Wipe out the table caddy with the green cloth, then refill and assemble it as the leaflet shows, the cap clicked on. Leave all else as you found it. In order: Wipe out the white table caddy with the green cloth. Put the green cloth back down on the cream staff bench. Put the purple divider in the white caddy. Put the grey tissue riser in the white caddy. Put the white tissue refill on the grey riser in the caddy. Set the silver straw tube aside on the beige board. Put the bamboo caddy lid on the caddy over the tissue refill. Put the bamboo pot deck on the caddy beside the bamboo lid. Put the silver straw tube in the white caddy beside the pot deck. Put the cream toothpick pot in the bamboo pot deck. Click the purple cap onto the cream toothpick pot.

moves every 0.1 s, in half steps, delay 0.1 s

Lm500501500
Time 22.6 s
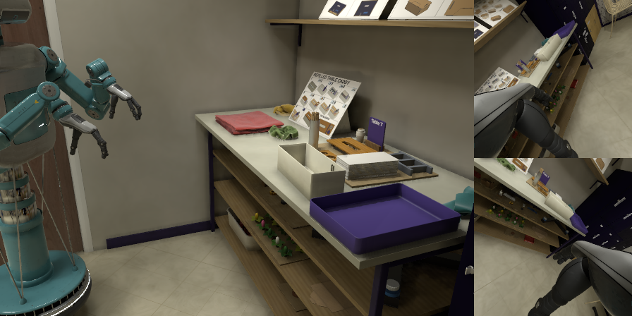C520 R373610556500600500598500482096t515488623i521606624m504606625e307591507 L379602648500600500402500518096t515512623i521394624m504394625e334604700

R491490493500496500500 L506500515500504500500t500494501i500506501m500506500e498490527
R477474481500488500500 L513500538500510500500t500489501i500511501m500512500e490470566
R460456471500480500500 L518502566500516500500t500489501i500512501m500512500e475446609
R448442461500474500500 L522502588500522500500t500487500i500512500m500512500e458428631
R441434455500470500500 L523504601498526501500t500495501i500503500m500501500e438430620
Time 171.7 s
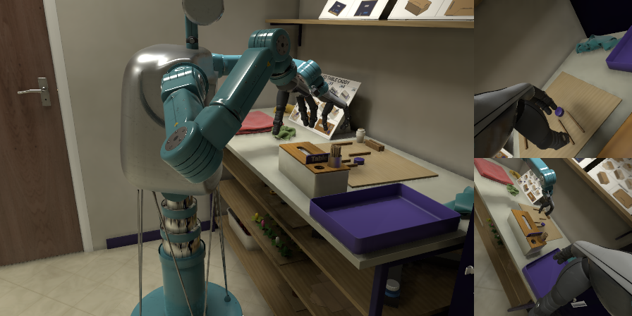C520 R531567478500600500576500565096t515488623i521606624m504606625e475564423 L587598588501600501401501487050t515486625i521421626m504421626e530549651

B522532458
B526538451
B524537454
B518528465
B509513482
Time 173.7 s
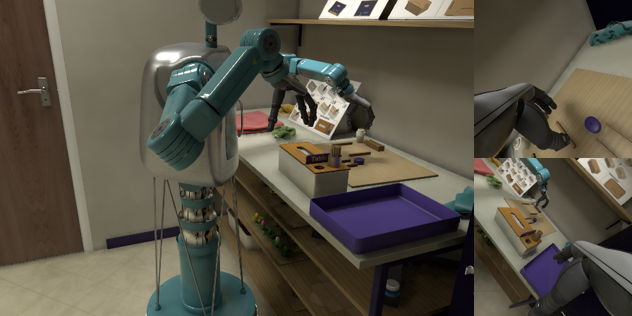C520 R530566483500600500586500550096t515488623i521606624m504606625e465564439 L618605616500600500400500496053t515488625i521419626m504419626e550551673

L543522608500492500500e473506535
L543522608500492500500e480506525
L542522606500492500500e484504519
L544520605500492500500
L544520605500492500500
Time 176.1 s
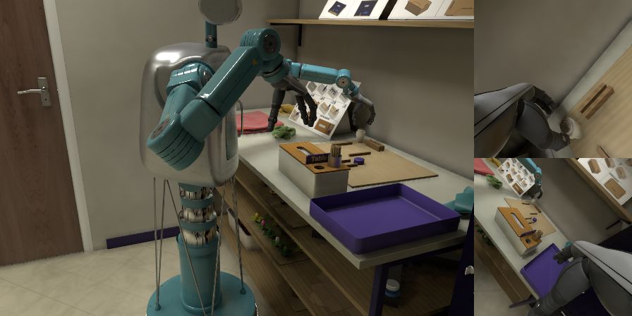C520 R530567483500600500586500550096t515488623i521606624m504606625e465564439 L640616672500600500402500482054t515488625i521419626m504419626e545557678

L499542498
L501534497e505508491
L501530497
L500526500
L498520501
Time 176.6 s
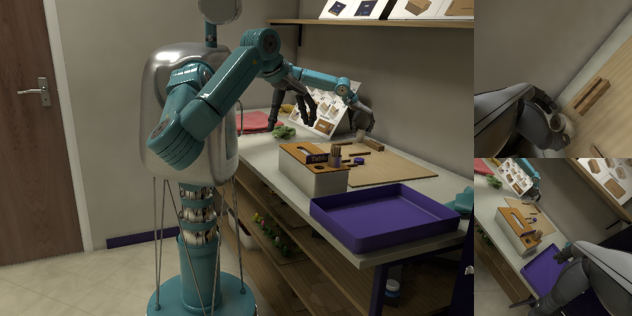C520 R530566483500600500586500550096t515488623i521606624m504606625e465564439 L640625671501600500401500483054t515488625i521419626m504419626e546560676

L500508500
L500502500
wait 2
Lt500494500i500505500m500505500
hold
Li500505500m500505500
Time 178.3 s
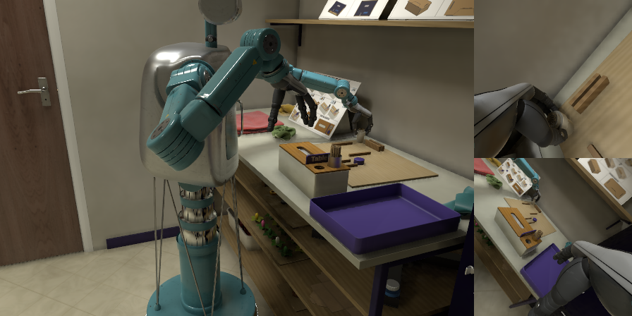C520 R530567483500600500586500550096t515488623i521606624m504606625e465564439 L640627671501600500401500483034t515479624i521431625m504430625e546561676

Lt501484497
L500484500
L499458498
L494430490
L485412474500502500500
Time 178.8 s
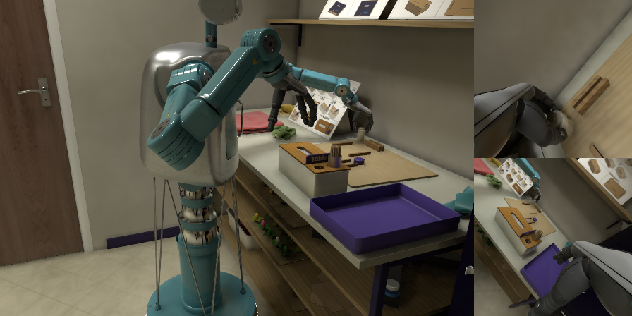C520 R530567483500600500586500550096t515488623i521606624m504606625e465564439 L640623671501600500401500483033t515478624i522431625m504430625e546559677

L474416450501506502500
L460434428501512502500
L450456412500516500500e483476522
L445470406500516500500
L443478402501516502500
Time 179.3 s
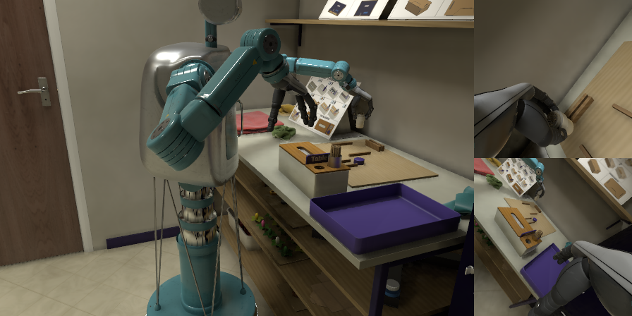C520 R530567483500600500586500550096t515488623i521606624m504606625e465564439 L632605657501600500400501490033t515478624i522431625m504430625e541551684

L443480400499516503500
L445478401498516501500
L445478401498516501500
L445480401501516502500e516488485
L443480402501516502500e522486478
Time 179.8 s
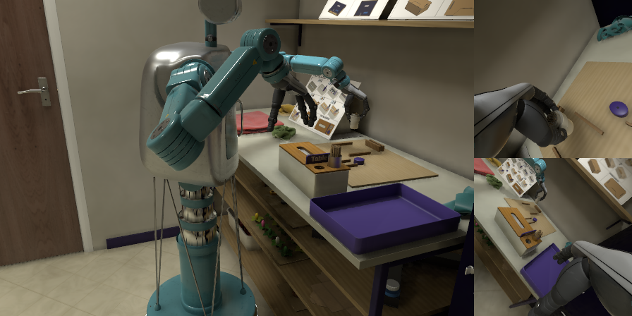C520 R530567483500600500586500550096t515488623i521606624m504606625e465564439 L618599632501600500400501504033t515478624i522431625m504430625e540550684

L443478402501516502500e523488476
L443478402499516503500e528492467
L445478401498516501500e530490462
L446480403500516500500
L446478403500516500500
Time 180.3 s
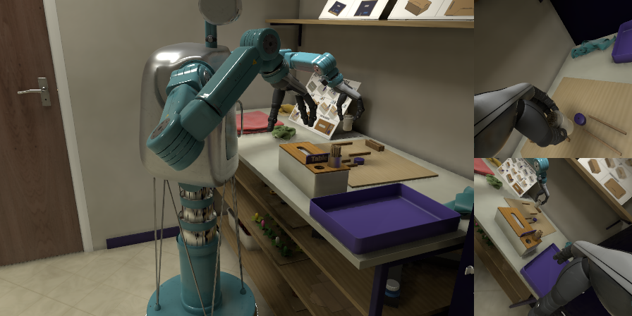C520 R530567483500600500586500550096t515488623i521606624m504606625e465564439 L603594606501600500402500518033t515478624i522431625m504430625e547547677

L443478402501516502500t502484497
L443478402499516503500
L443478402498516501500e532480429
L446478403500516500500
L446478403500516500500
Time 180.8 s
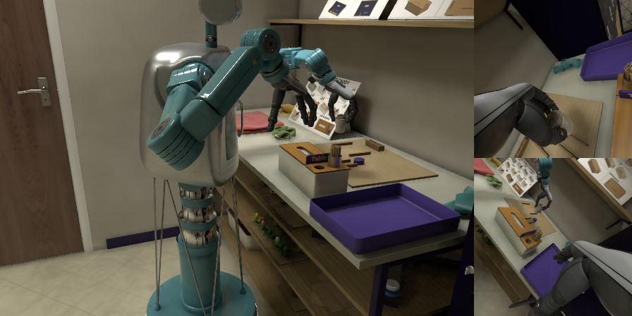C520 R530567483500600500586501550096t515488623i521606624m504606625e465564439 L589588580500600500405500532033t515478624i522431625m504430625e556544661

L445478401500516500500
L443478402498516501500
L443478402498516501500e512482411
L444478404500516500500e506478407
L444480404500516500500e500478408
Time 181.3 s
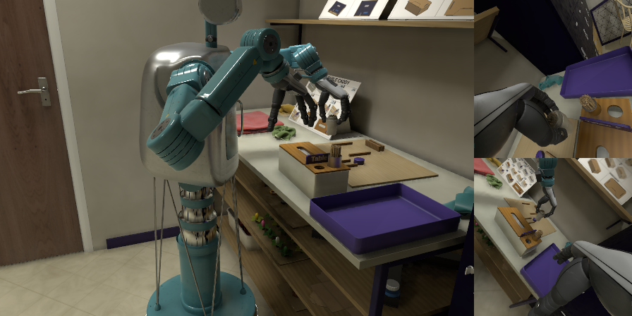C520 R530567483500600500586501550096t515488623i521606624m504606625e465564439 L575582555500600500411500545033t515478624i522431625m504430625e562540639

L447484405500516500500
L456496423500512500500
L473522455
L488530481498502501500
L498520494
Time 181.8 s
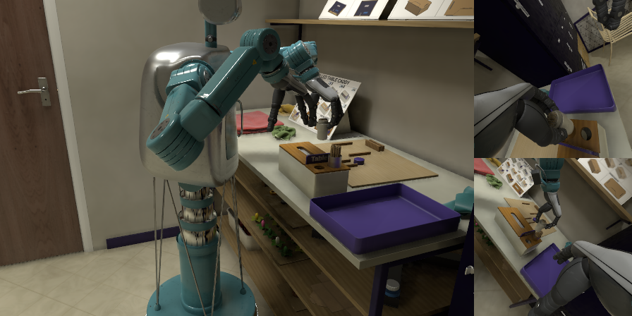C520 R530567483500600500586500550096t515488623i521606624m504606625e465564439 L563581534500600501416499555033t515478624i522431625m504430625e561538619

L499506498
L499502498
hold
hold
hold
L501522502501504497500
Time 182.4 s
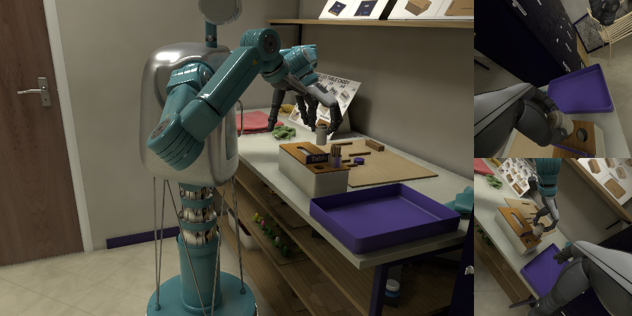C520 R530567483500600500586500550096t515488623i521606624m504606625e465564439 L562584533500600500417500555033t515478624i522431625m504430625e561539618

L499548503503506497500
L499568503
L498572501
L500562500e500530500
L500546500e499518498
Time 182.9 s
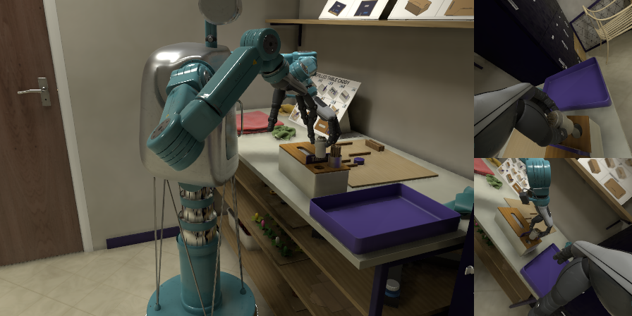C520 R530567483500600500586500550096t515488623i521606624m504606625e465564439 L562596533501600502418500557033t515478624i522431625m504430625e561546618

L500534500
L500526500
L500516500
L500506500
hold
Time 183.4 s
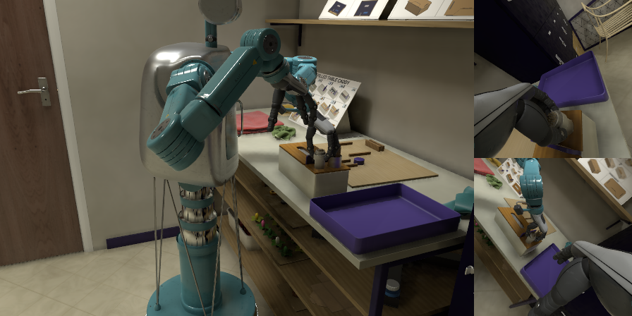C520 R530567483500600500586500550096t515488623i521606624m504606625e465564439 L562605533501600502418500557033t515478624i522431625m504430625e561550618

hold
L500518500
L500534500
L500538500
L500528500
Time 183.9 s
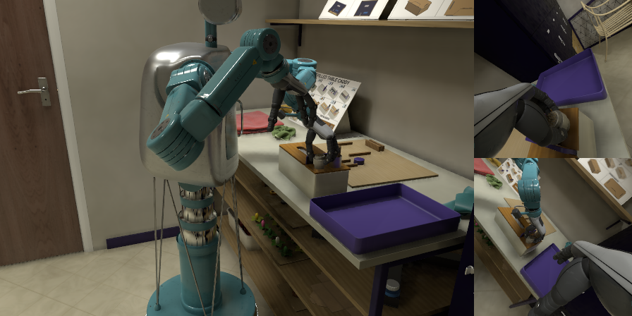C520 R530567483500600500586500550096t515488623i521606624m504606625e465564439 L562610533501600502418500557033t515478624i522431625m504430625e561553618

hold
L500506500
L500502500
hold
Lt503483496m500505499
Lt501492498i499505499m500502499
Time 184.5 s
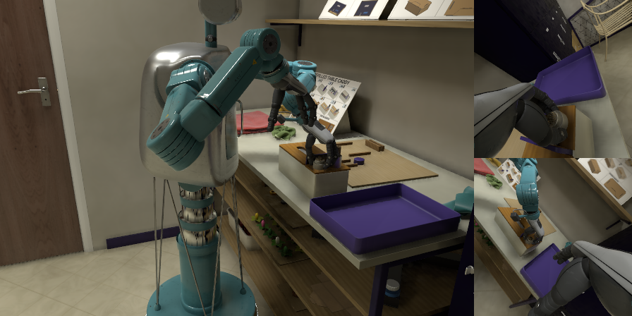C520 R530567483500600500586500550096t515488623i521606624m504606625e465564439 L562612533501600501418500557033t515478624i522431625m504430625e561555618

Lt499500500i500501500m500501500
Lt500501500i500499500m500499500
Lt500501500i500498500m500498500
Lt500502500i500498500m500497500
Lt500502500i500497500m500497500
Lt500504500i500495500m500495500
Lt500503500
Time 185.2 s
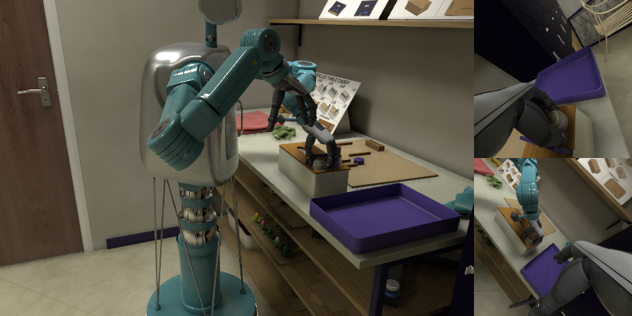C520 R530567483500600500586500550096t515488623i521606624m504606625e465564439 L562612533501600502418500557039t515481624i522428625m504427625e561555618

Lt500502500
Li499498500
L500486500
L500460500
L503430503e504454505
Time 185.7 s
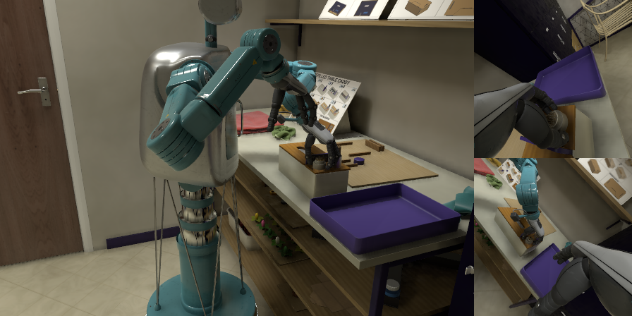C520 R530567483500600500586500550096t515488623i521606624m504606625e465564439 L562611533501600502418500557046t515484624i521423625m504423625e561555618

L507406508
L521410526500494500500t500499500
L541434555500482500500
L560468575500474500500
L568498583500472500500e503498568
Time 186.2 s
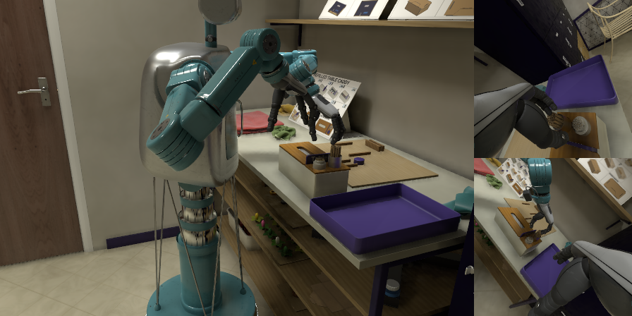C520 R530567483500600500586500550096t515488623i521606624m504606625e465564439 L567592539502600501415501553046t515484624i521423625m504423625e562544624

L570518584500472500500e500504571
L571524586500472500500
L570524588500470500500
L569524586500472500500
L569524586500472500500
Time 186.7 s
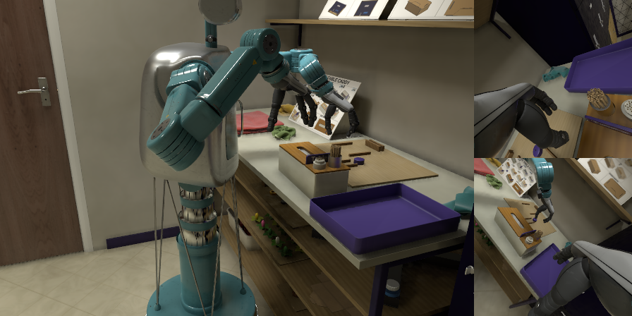C520 R530566483500600500586500550096t515488623i521606624m504606625e465564439 L585595561501600501404501529046t515483624i521423625m504423625e561545642

L571522586500472500500e487508555
L569522586500472500500e487506548
L569522586500472500500e487506542
L569524586500472500500
L571524586500472500500
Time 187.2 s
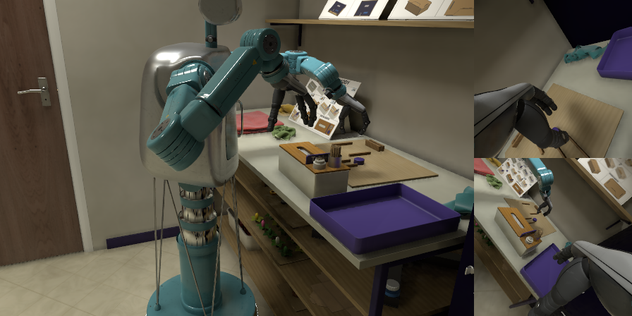C520 R530566483500600500586500550096t515488623i521606624m504606625e465564439 L603601584500600501400500505046t515483624i521423625m504423625e558548656

L564538580500474500500
L555556566499478498500
L538566547499484498500
L519560525e499522498
L506544509
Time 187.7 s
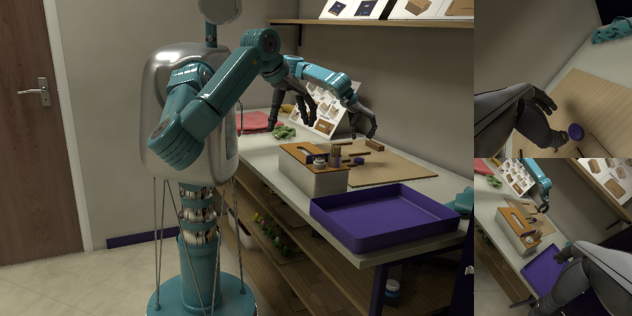C520 R530567483500600500586500550096t515488623i521606624m504606625e465564439 L618612603500600500401500484046t515483624i521423625m504423625e556554661

L500524500
hold
hold
hold
L499520498500498500500t500504500i500496500m500496500
